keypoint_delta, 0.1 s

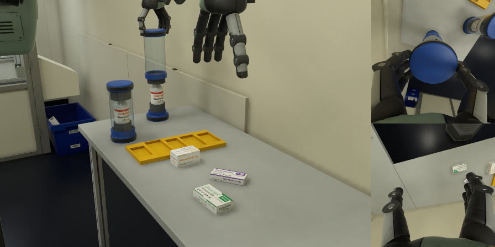R 66 141 730, 0 100 0, -34 0 94, 126, tips 0 -75 145, 23 74 147, 0 74 147, -23 74 147. L -133 193 1670, 0 100 -1, -73 -1 -69, 93, tips 0 56 145, 23 -50 147, 0 -55 147, -23 -48 147. Base. Camera 574, 0 34 94, 100 1 0

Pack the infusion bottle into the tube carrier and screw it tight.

R500500500 L500517500510499509489500489t500468498i500518499m500521500r500516499 B500500500
